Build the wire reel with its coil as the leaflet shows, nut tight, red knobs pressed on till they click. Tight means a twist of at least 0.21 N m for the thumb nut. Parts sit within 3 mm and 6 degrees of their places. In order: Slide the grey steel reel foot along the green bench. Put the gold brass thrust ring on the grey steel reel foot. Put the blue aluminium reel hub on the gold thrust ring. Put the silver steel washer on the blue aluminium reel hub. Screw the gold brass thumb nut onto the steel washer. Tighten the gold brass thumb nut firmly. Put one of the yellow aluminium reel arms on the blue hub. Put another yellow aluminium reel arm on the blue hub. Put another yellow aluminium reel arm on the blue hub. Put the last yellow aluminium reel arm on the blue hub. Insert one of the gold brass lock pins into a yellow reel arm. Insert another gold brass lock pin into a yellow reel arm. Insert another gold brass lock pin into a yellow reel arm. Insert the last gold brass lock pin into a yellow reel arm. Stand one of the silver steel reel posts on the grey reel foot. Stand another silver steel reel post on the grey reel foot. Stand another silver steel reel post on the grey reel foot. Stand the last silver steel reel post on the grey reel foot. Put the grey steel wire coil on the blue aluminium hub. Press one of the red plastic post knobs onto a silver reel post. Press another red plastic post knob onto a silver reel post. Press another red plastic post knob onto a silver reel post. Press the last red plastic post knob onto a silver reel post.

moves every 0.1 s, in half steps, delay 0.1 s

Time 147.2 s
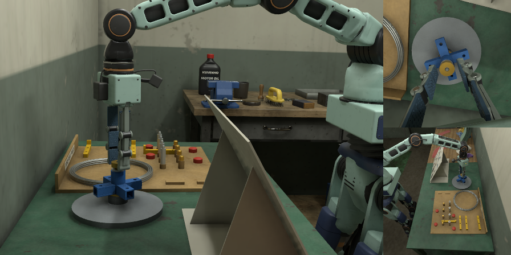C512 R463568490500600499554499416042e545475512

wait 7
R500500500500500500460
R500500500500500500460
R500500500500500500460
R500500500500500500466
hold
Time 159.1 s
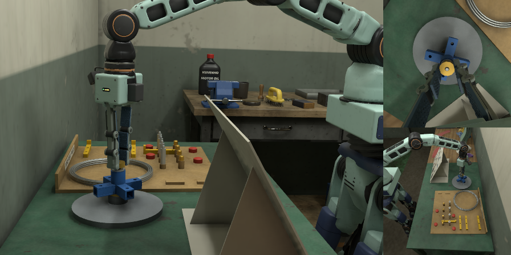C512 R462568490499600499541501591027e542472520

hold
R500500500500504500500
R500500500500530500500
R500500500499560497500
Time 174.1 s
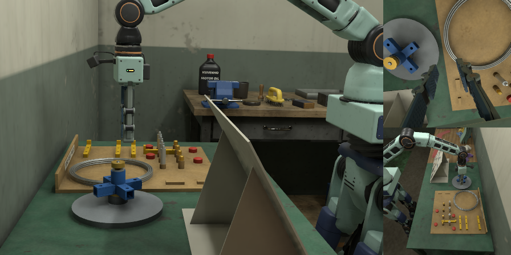C512 R463561523500600499472500596039e543458540

R502502562501466498496
R503502558501466498500
R504504561500466500500
R501502564500466500500
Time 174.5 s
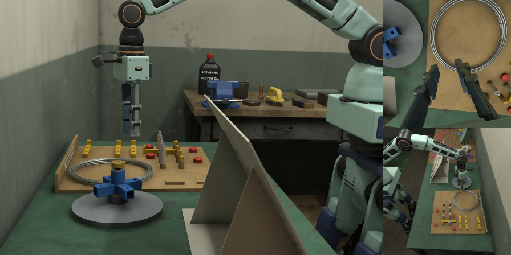C512 R463561535501600500451501587035e543457548

R499504565500466500500
R494508566502466501500
R496510568502466501503
R496510568500468500500
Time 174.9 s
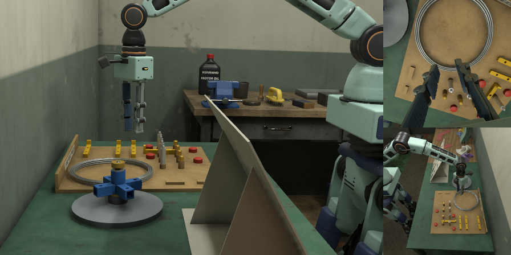C512 R463562549500600500430500572035e544457557

R494510568500470500497
R492510567500468500500
R494510568500468500495
R493512570500468500500
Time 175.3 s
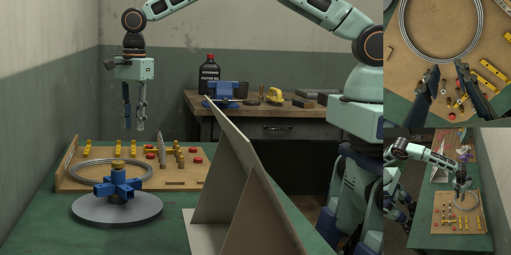C512 R462564566500600500413500549032e543460566

R491510569500468500500
R491512569500468500500
R491512569500468500500
R494512568502468501503
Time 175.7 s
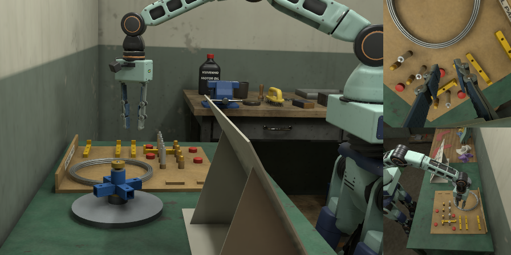C512 R460567581501600499404501527032e542465574

R493512570501468503500
R493516563499470502500
R494524559500472500496
R496530549500476500500
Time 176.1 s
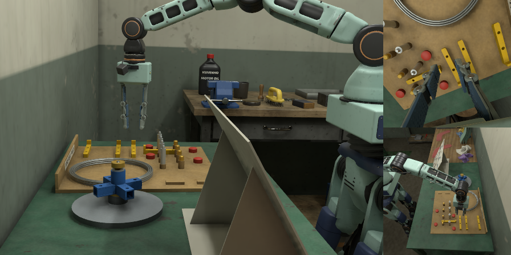C512 R459569594500600500400500506035e541472582

R495532539500482500500
R497532528502488501500
R497530520502490501500
R499522515
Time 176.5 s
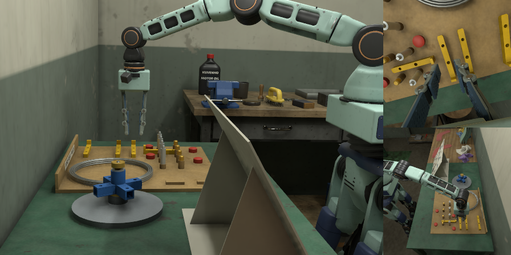C512 R458577603501600500400501491031e540480586

R499514510499496502500
R501508504
hold
hold
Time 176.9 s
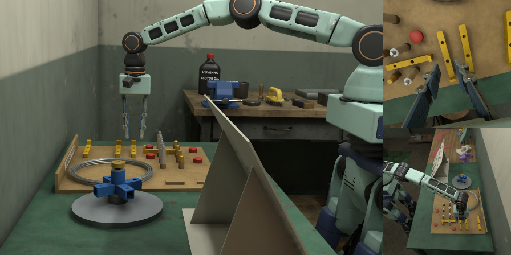C512 R458580605500600499401500488031e540483587

hold
R500506500500500500503
R501512498
R499518497500500500496
R499520496500500500493
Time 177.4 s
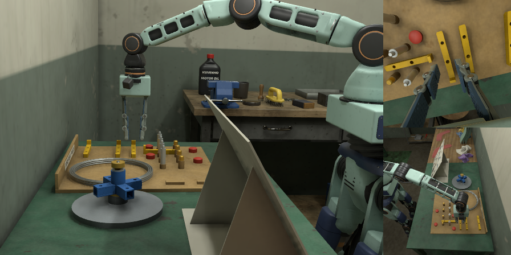C512 R458581605500600499401500488034e540484587

R500526494
R500530494
R499530496
R499524496502498501500
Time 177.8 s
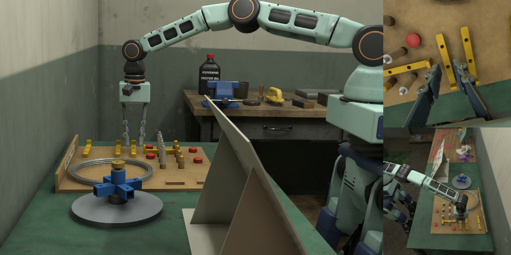C512 R458586604500600499401500488027e539487587

R499516496
R499512496500500500500
hold
hold
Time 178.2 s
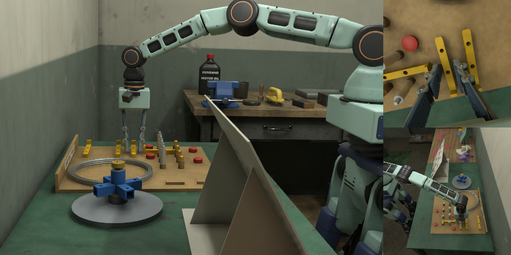C512 R458590603500600500401500487027e538489586

R500498500500500500480
hold
hold
hold
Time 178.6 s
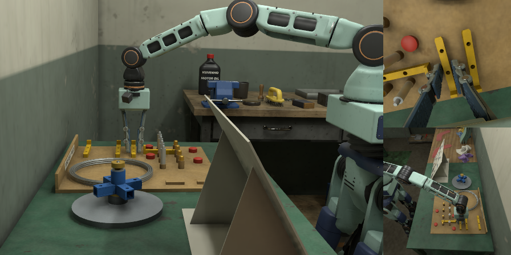C512 R458591603500600500401500487016e538489586

hold
hold
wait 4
R500494500
R500486500
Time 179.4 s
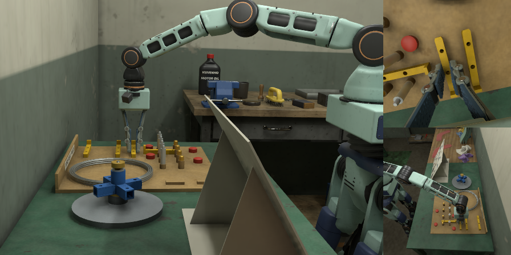C512 R458591603500600500401500487014e538489586

R501478498500502500500
R501472498500504500500
R501462498500504500500
R501454496500504500500
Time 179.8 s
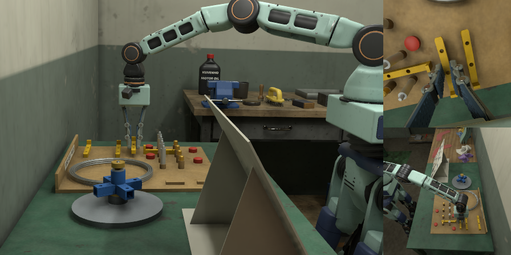C512 R458587602500600500401500489014e539486586

R503450492501504498500
R503448486501506498500
R507454473500510500500
R515470463500514500500
